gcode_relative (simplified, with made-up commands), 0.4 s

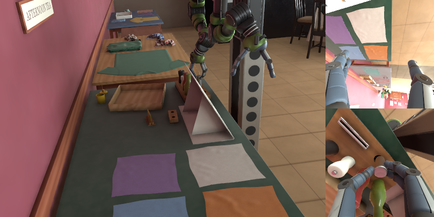R 135 -112 111, -4 2 -100, -82 57 4, 20, tips 0 -19 145, 12 18 147, -12 18 146. L 66 556 343, 19 42 -89, -97 23 -9, 126, tips 0 75 145, 12 -74 147, -12 -74 147. Base. Camera 511 1633 743, -7 -90 -42, -99 11 -7

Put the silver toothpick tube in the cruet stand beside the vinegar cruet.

T1 G91 G1 X0.2 Y-0.2 Z-1.6 A-0.4 B-0.6 C0.0 S5.4
